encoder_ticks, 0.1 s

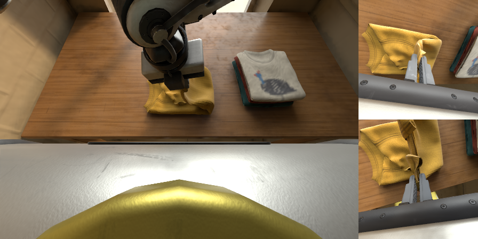R joints 109 6 -100 120 -86 91 110, 303 -10 950, 24 -22 -95, 0 -97 22, 7. L joints 93 20 -89 93 96 -80 -107, 439 -10 951, 0 -22 -98, 0 -98 22, 6. Torso joints 377. Base. Head 0 69. Camera 96 0 1223, 36 0 -93, 0 -100 0
3285,2112,908,3413,1069,3081,3305,7,3101,2276,1038,3107,3141,1140,828,6,377,0,0,2048,2048,2831

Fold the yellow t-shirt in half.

3271,2057,890,3368,1060,3086,3307,7,3075,2323,1039,3138,3129,1167,809,4,377,0,0,2048,2048,2830
